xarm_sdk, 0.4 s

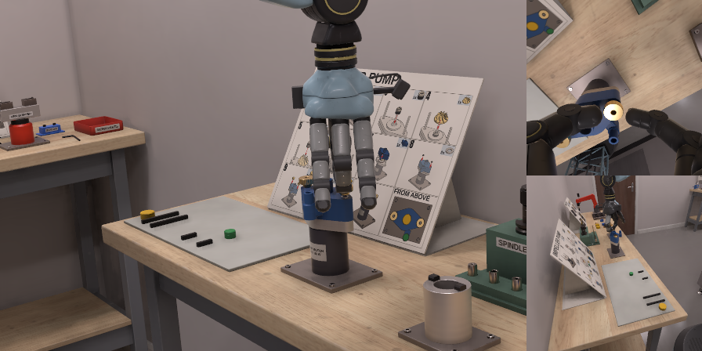R 694 -499 1000, 0 0 -100, -36 -93 0, 28, tips 0 -27 158, 30 125 157, 0 24 160, -30 125 157. Base. Camera 224 -1652 1334, 28 93 -24, 95 -31 -8
arm.set_servo_cartesian([694.4, -499.0, 999.6, -180.0, 0.1, -21.1])
arm.set_gripper_position(153)
arm.move_thumb(0.0, -26.7, 158.3)
arm.move_index(30.3, 124.9, 156.9)
arm.move_middle(0.0, 24.1, 160.2)
arm.move_ring(-30.3, 125.2, 156.5)
base.move(0.0, 0.0, 0.0)

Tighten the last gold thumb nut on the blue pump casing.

arm.set_servo_cartesian([694.7, -498.6, 999.8, -179.9, 0.1, -21.3])
arm.set_gripper_position(95)
arm.move_thumb(0.0, -21.7, 158.3)
arm.move_index(30.3, 124.2, 156.7)
arm.move_middle(0.0, 19.1, 160.2)
arm.move_ring(-30.3, 125.9, 156.4)
base.move(0.1, 0.0, 0.0)
